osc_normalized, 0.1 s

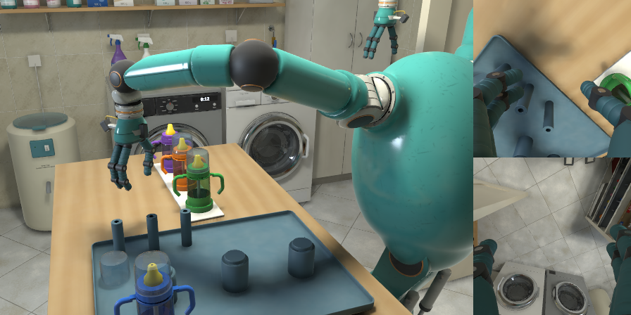R 336 -284 338, 0 0 -100, 0 100 0, 126, tips 0 -75 146, 12 74 147, -12 74 147. L 307 674 148, -1 0 -100, 40 -92 0, 66, tips 0 42 145, 12 -41 146, -12 -41 146. Base. Camera -595 1083 580, 73 -57 -37, -62 -79 0

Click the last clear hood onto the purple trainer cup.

[0.000, 0.000, 0.000, 0.000, 0.000, 0.000, -1.00, 0.000, 0.000, 0.000, 0.000, 0.000, 0.000, 0.000, 0.000, 0.000, -0.102, 0.097, -0.037, -0.001, -0.001, 0.028, -0.06, 0.000, 0.000, 0.000, 0.000, 0.000, 0.000, 0.000, 0.000, 0.000, 0.000, 0.000, 0.000]
